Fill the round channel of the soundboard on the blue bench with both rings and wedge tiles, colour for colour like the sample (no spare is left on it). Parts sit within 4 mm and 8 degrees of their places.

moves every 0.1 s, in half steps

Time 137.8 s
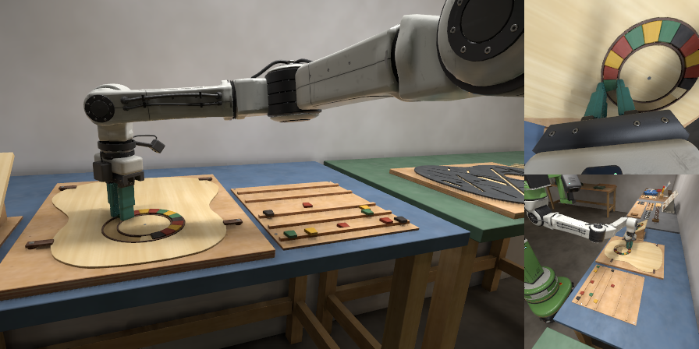C516 R432576412500600501584501446022e518509402

R500500500500500500512
hold
hold
hold
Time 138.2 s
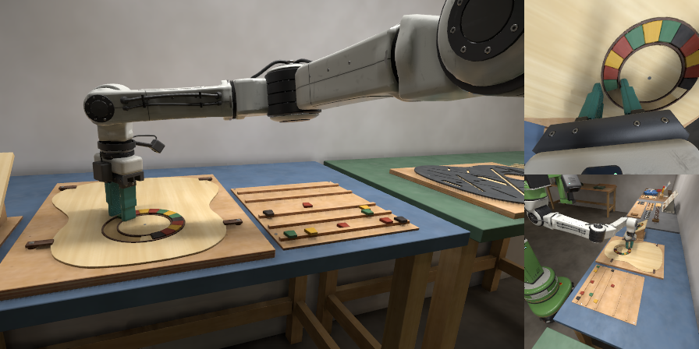C516 R432576412500600501584501446034e518509402

hold
R502498499
R502490499e503488503
R503480500500502500500
R519474504500510500500
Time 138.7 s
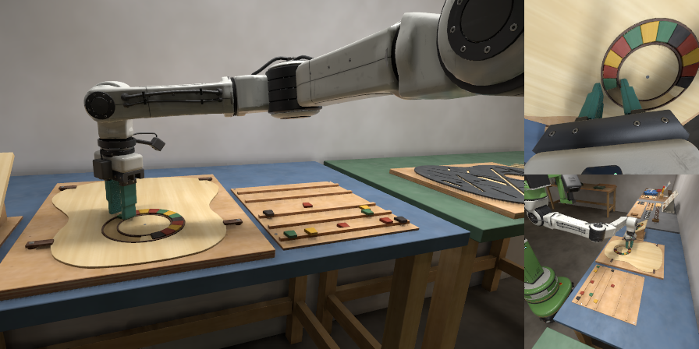C516 R432574412500600501584501446034e518507403

R545474509500520500500
R571476519500534500500
R590480523500546500500e594498531
R608486529500550500500e608498529
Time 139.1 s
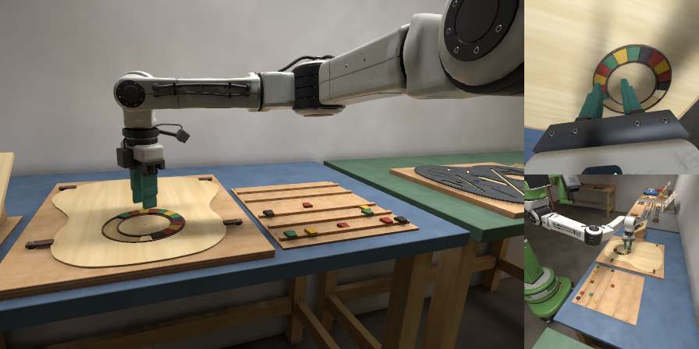C516 R443569415499600501572501431034e532506408

R621488531499552498500e619500523
R626492532497552500500e622506515
R628494531497552500500e624508505
R628496531499552498500e622506496
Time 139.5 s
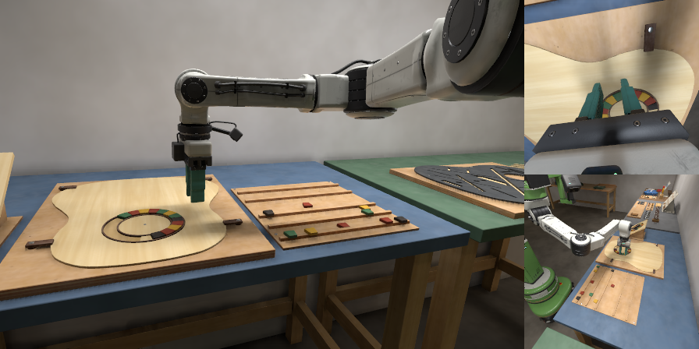C516 R469567421499600501541501409034e559507412

R627496529499552498500e616504489
R624498529499552498500e612506481
R622498530500550500500e609506474
R625498530500550500500e604506468
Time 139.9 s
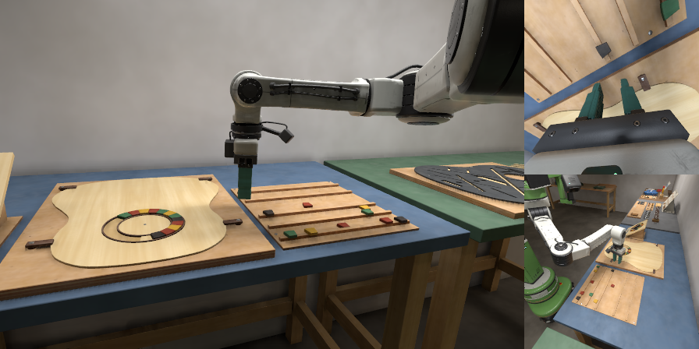C516 R499567429499600501499501400034e583508408

R626498532499552498500e603504460
R626500532499552498500e596506456
R626502532499550498500e589508451
R629504532500552500500e584506447
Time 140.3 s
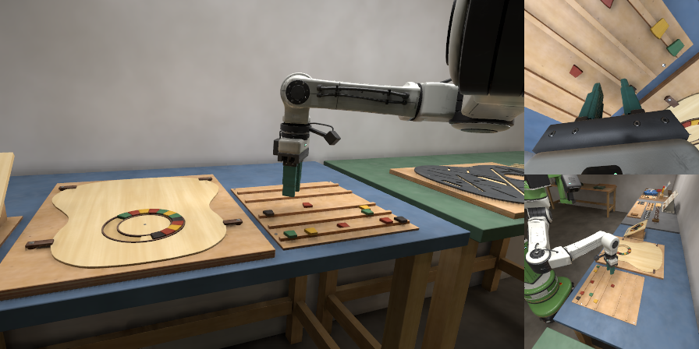C516 R523567435500600501466500406034e604510399

R629506532500552500500e575504447
R626506532499550498500e568500448
R622506533499550498500
R611508529500552500500
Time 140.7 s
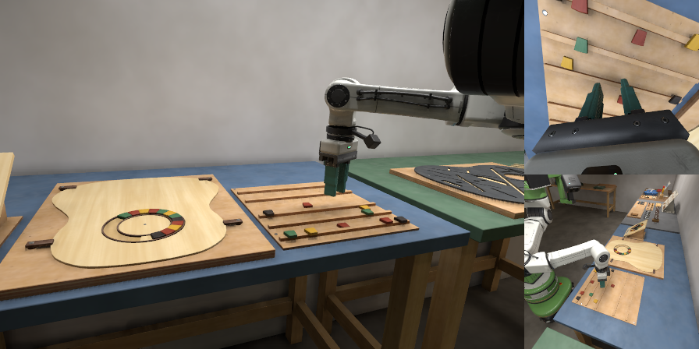C516 R553568443500600500430500429034e619511387

R596510524500550500500
R575512518500544500500
R556514513500534497500e516504481
R537514510500524497500e508502491
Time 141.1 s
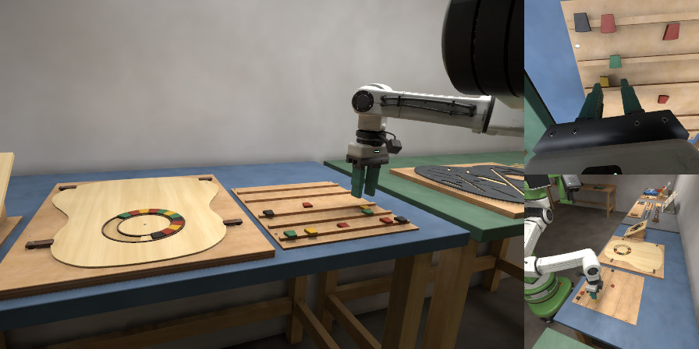C516 R570571447500600500411500455034e625513381

R521512509500514500500e503504495
R508510504500506500500
R503506500
hold
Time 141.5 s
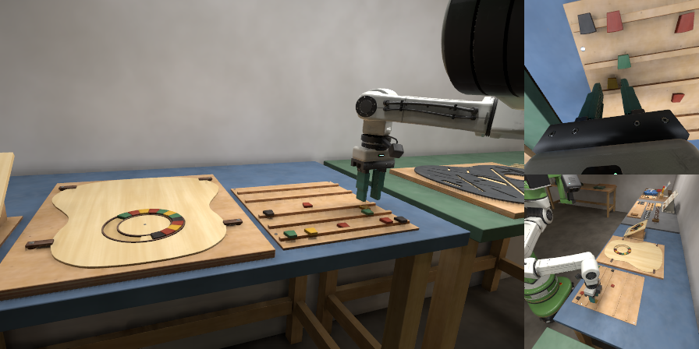C516 R573573448500600500408500461034e626514380

hold
hold
R503514500500492500500
R506526500500486500500
R504528499500490500500
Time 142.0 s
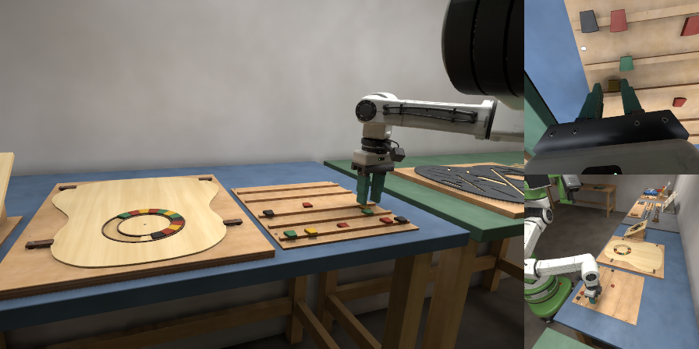C516 R574576448500600500410500457034e625515380

R502520499
R500512500
R500506500
hold
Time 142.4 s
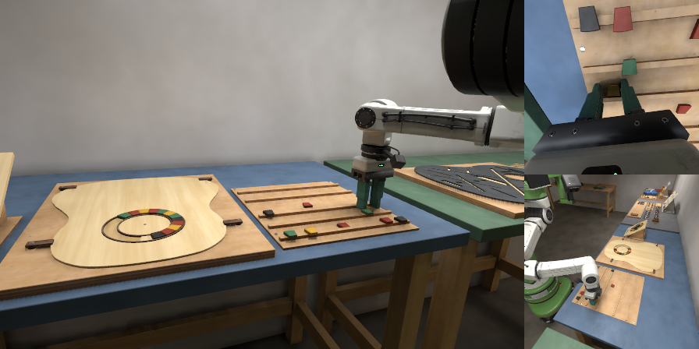C516 R574579448500600500411500455034e625517379

hold
R502500499500498500479
hold
hold
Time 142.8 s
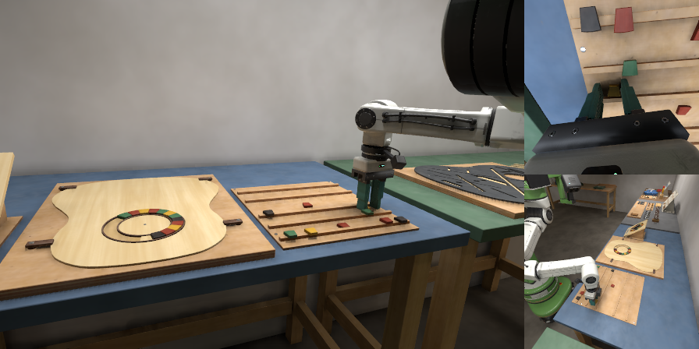C516 R574579448500600500411500455033e625517379

hold
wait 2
R498498501
hold
hold
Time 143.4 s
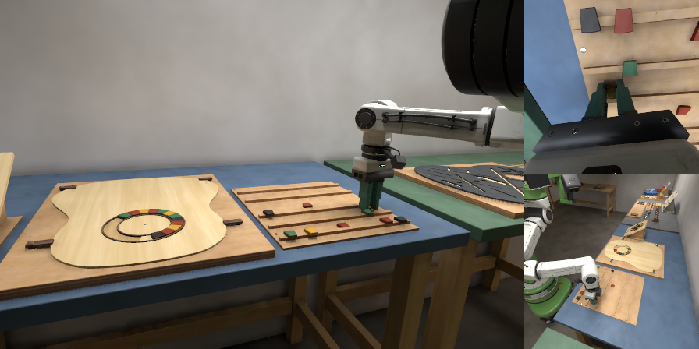C516 R574579448500600500411500455021e625517379

R498488501
R497478500
R489470496
R478466492
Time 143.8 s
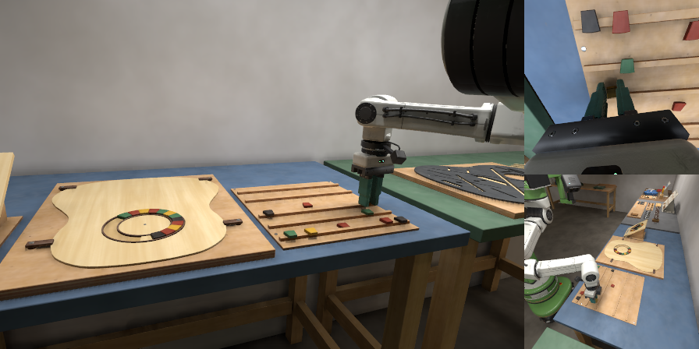C516 R573576448500600500411500455021e625515379

R454470486500492500500e493484514
R434478477500480503500e486488520
R412482470500472503500e476492528
R397484464500470503500e467494536
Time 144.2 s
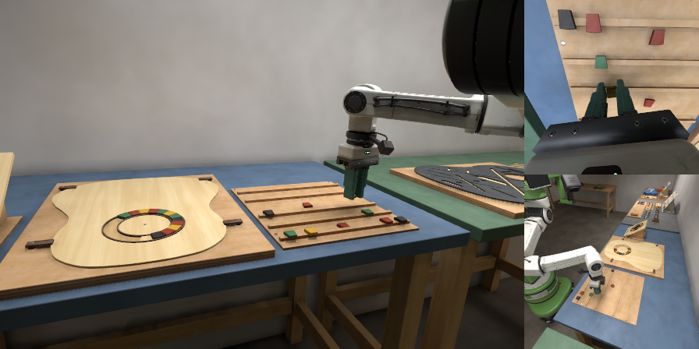C516 R560570443499600500417499444021e623513383

R387488462500468503500
R385494463500466503500
R385496466500466503500
R384494467500468503500e433500548
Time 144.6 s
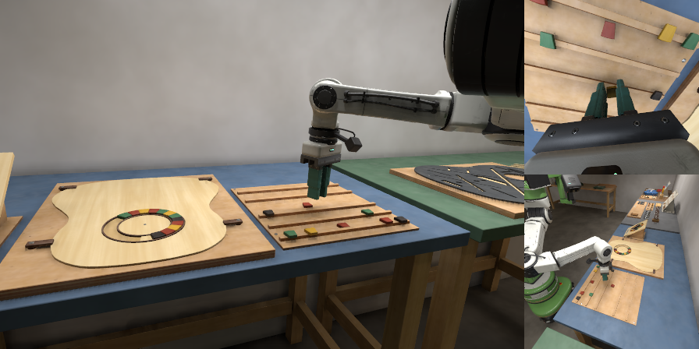C516 R539569436498600500431498428021e612513393

R384496465500468503500e428498548
R383498460500468503500e422500545
R383498460501468504500e417502541
R384496462501466504500e412500538
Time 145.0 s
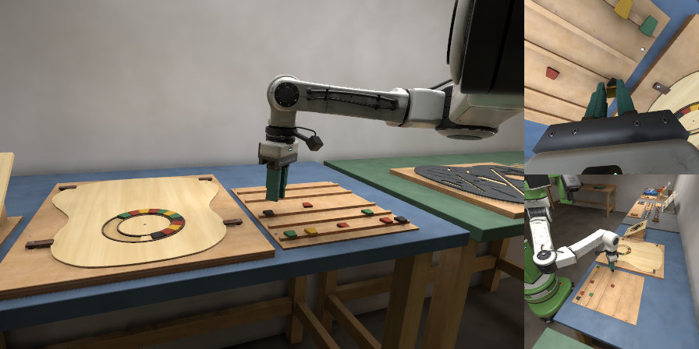C516 R510568427496600499453497412021e595513403

R381498462501466504500e406500535
R378500461503468503500e398500531
R377502460503468503500e393500525
R380502460503468503500e392498518
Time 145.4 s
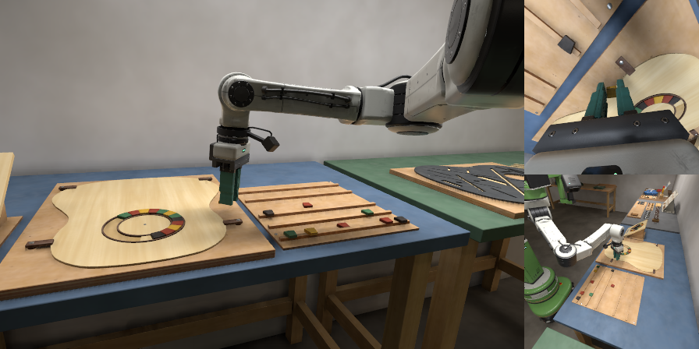C516 R484568419495600499476498403021e573513409

R384502459501468504500e394498511
R386502461501468504500e395496505
R384502465503468503500e391494498
R382502466503468503500e390492491
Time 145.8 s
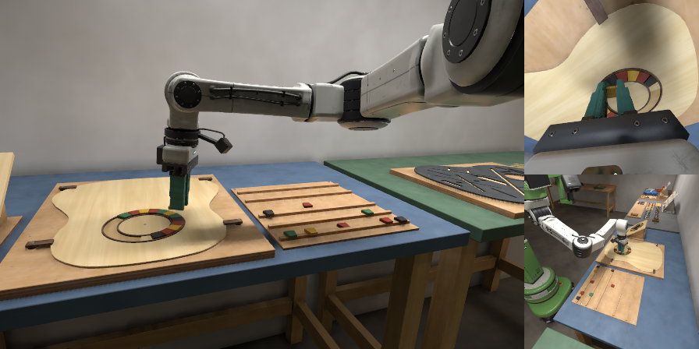C516 R459569410493600498500498400021e549512410

R391506467503466503500e398494484
R406508469504466505500e414498481
R424510475502468506500e432502481
R442512481501470504500e447498484
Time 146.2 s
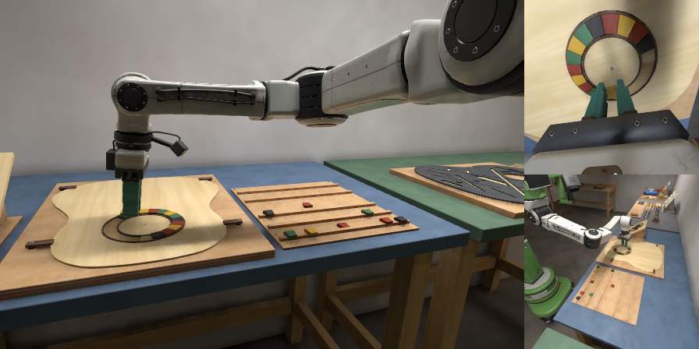C516 R439570404491600498525500403021e530511407

R461512488503478503500e467498489
R476510494503486503500e481502493
R489508496e490506495
R496504498500498500500
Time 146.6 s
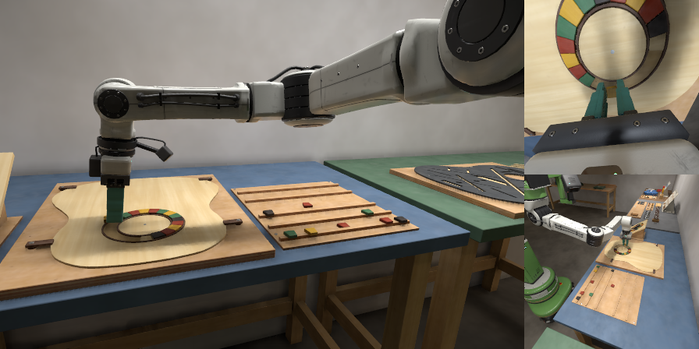C516 R433573402490599498536502407021e524511405

hold
hold
R499506498
R497512497
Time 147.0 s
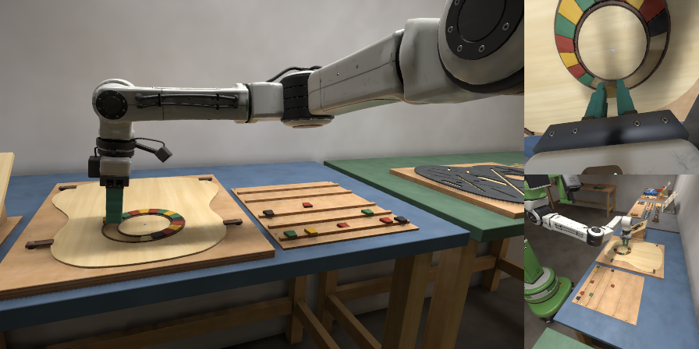C516 R432573402490599498536502407021e524511404

R499512498
R500506500
R503504500
R504502502
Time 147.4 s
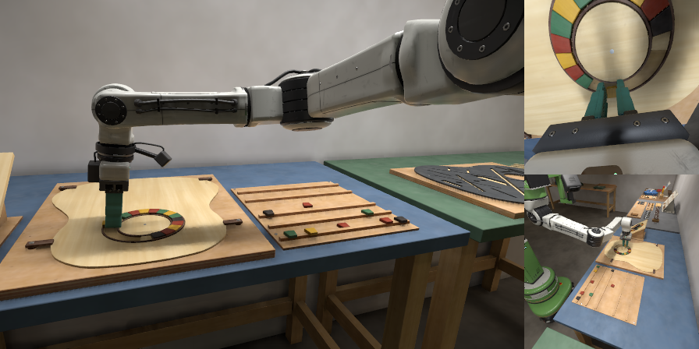C516 R432575402490599498536502407021e524513404

R506502500502500493500
R503502500502500487500
R499502498502500487490
R499502498502500490500
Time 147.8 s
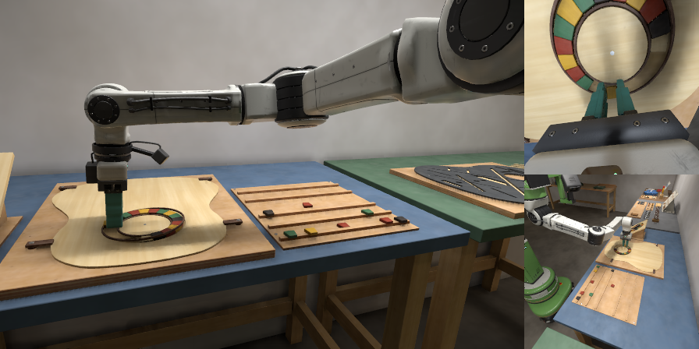C516 R433575402496600499537501407021e521511403

hold
R499502498500500497500
hold
hold
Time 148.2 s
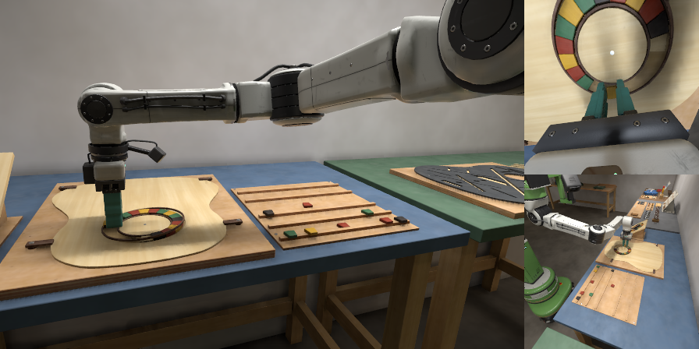C516 R433575402499600500537500407021e519510402

hold
hold
R500500500
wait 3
R500500500500500500515
R500500500500500500506
hold
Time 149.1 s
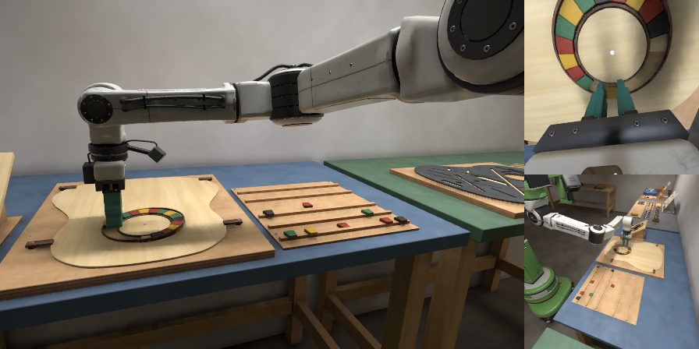C516 R432575402499600500537500407026e519510402

hold
R500496500
R500488500
R507480499
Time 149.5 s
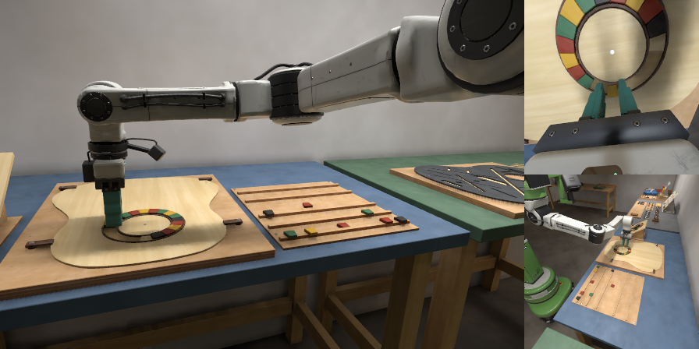C516 R432575402499600500537500407027e519510402

R528474500
R552470500500500500508
R577472501
R597478500e594492531
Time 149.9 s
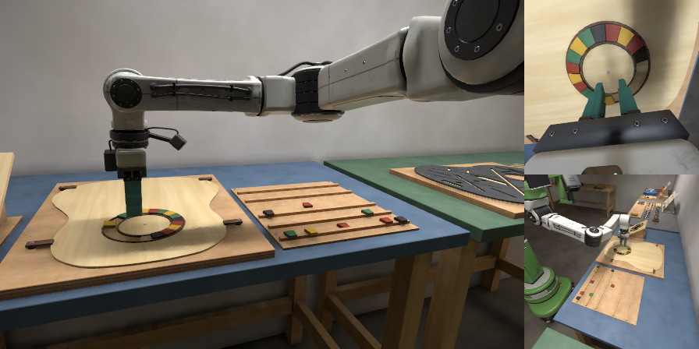C516 R445568402499600500537501407028e529509407

R614484498e610494528
R622488499e616500520
R625494499e620502512
R624496498
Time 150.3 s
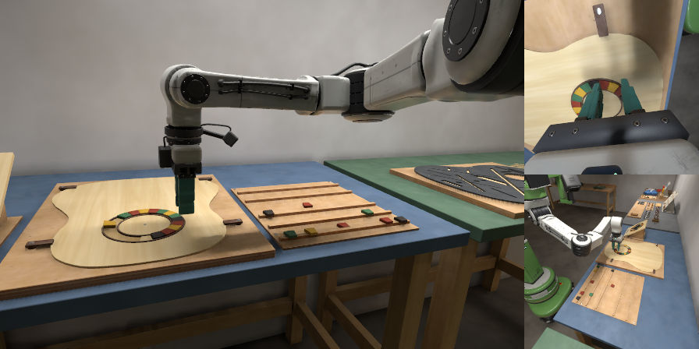C516 R471566402499600500537501407035e554508412

R625500496
R625502496500502497500
R625506496e621500476
R622510496e619498467
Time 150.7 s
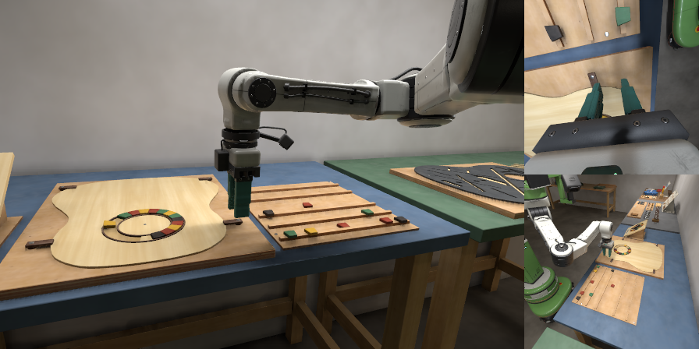C516 R498567401499600501536501407035e580509409

R612514497
R595516498
R572518499
R552518500499500498500
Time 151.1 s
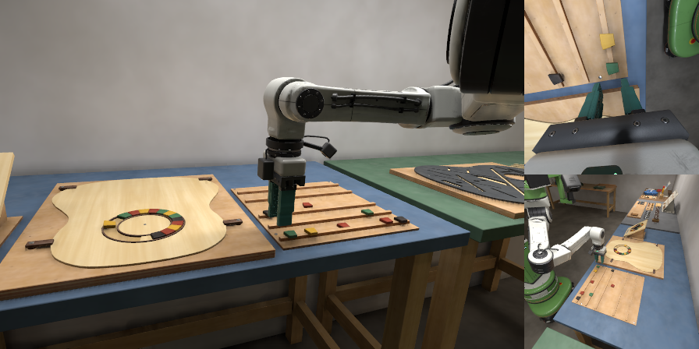C516 R516570401499600500536501407035e601510400

R534516500
R518512500
R507508499
hold
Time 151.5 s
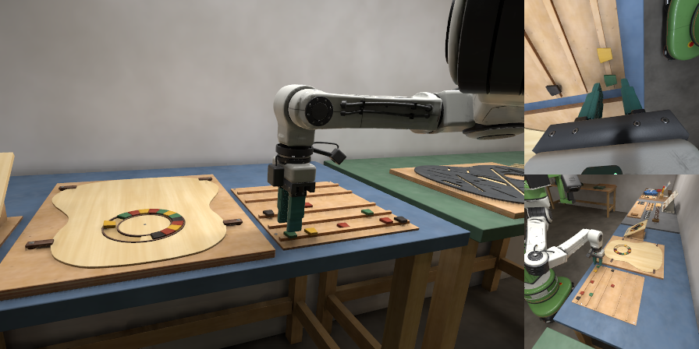C516 R520573401500600500536500407035e606512397

R500500500
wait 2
R498514501
R498526501
R500524500
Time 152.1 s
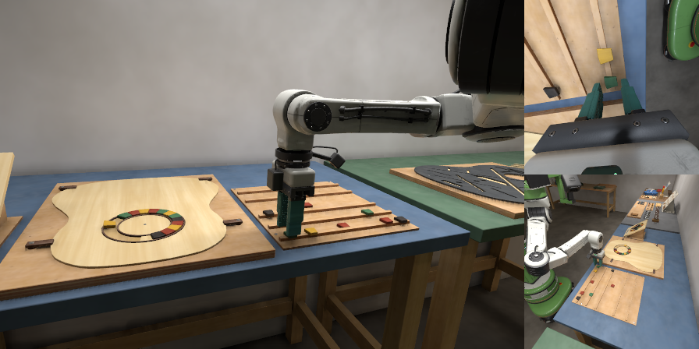C516 R519576402500600500536500407035e605513397

R502514499500502500500
hold
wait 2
R500500500500500500478
hold
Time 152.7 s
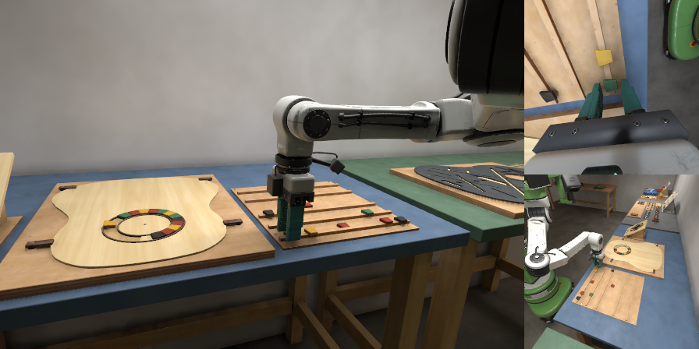C516 R520578401500600500535500406035e605515396

hold
hold
R500498500
hold
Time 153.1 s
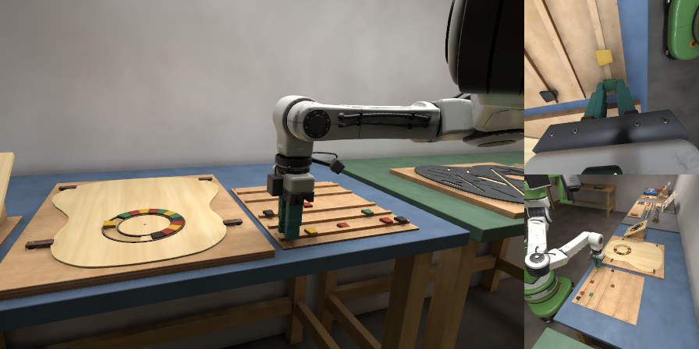C516 R520577402500600500535500406022e605515396

hold
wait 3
R500490500
R494480500500498500500
R476474497500490500500
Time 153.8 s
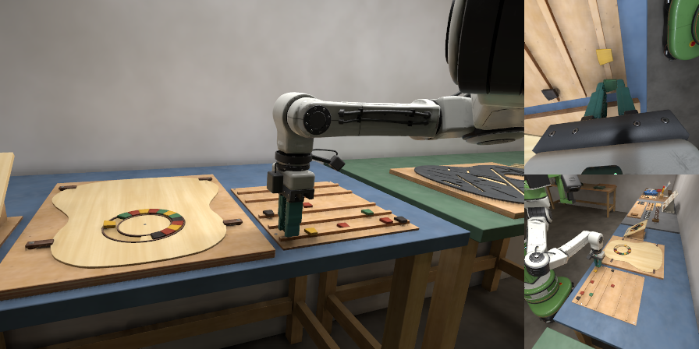C516 R519575401500600500535500406022e605514397

R454472495500480500500
R430474494498466501500
R407478492500452503500e412478545
R390482491498440504500e397478545
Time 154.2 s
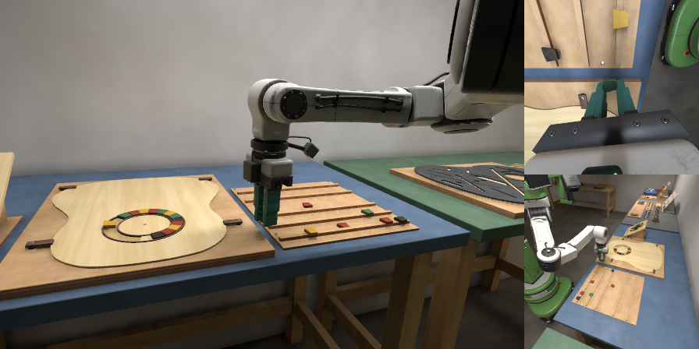C516 R505570400499600500557500418022e591510405

R382486490498430504500e389482539
R382490490500426506500e385486529
R382492490501424507500e386486520
R380496491501424507500
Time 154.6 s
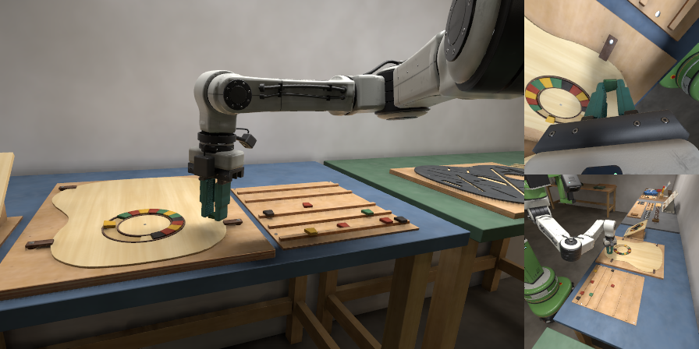C516 R483568398497600498588501452022e567506412

R380500491501424507500
R382504490502424509500
R384508490502426509500e394494490
R392510489504432507500
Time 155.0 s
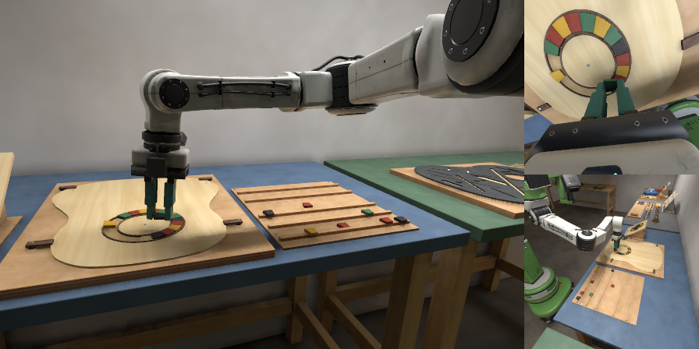C516 R454569396494600495599507514022e543505411

R404508492504438507500
R422510495504450507500
R442514497502464506500
R462514498503478503500
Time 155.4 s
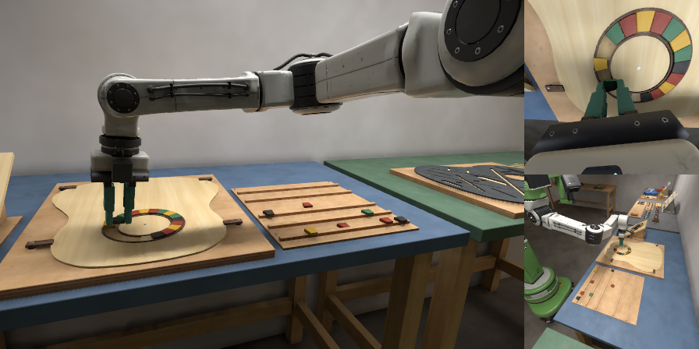C516 R437571394492600494586510550022e527506407

R479512500501488502500
R490508501501494502500
hold
hold
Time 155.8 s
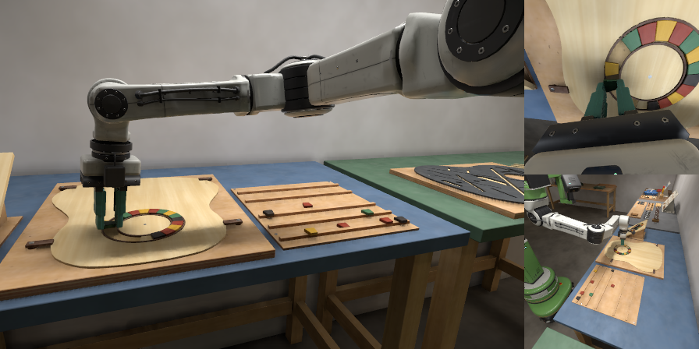C516 R433573394491599495583510555022e524506405

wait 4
R502500499
hold
hold
hold
R500504503
R500510503
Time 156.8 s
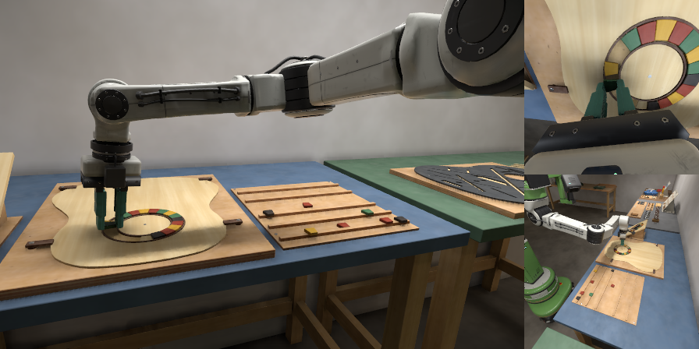C516 R434573394491599495583510555022e524507405

R500510500
R500506500500502500500
R497502505500510500500e497494500
R493500511500520500500
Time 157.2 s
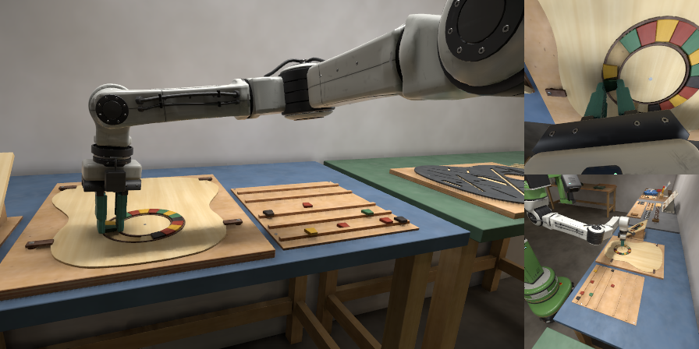C516 R433575395491599495585510552022e524507405

R493498514500524500500
R493500514500526500500
R493500514500526500500
R493500514500526500500
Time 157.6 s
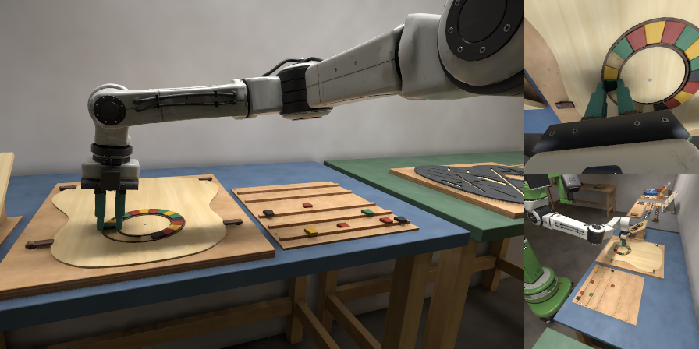C516 R432575397491599496592510537022e523508405

R493500514500526500500
R495500512501524502500
R496498511501524502500
R498498513500524500500
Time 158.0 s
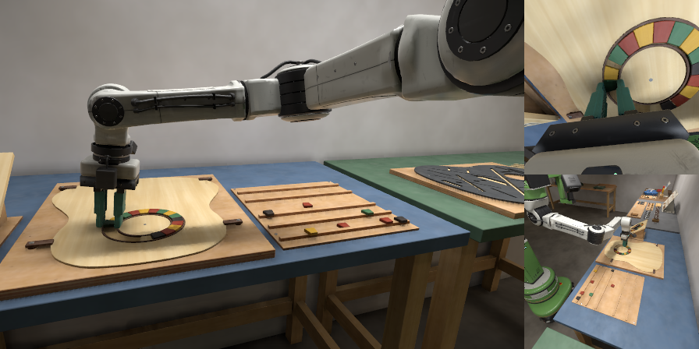C516 R431575400490599499598510517022e522509404

R501500510500518500500
R502500506500512500500
R503502503500506494500e490488498
R500502503500504487500
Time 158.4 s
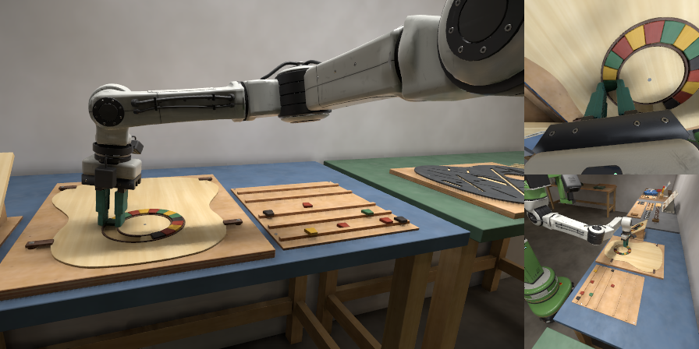C516 R431576402491600500599509507022e522508404

R498502501501502486500
R498502501501502489500
R500500500
hold
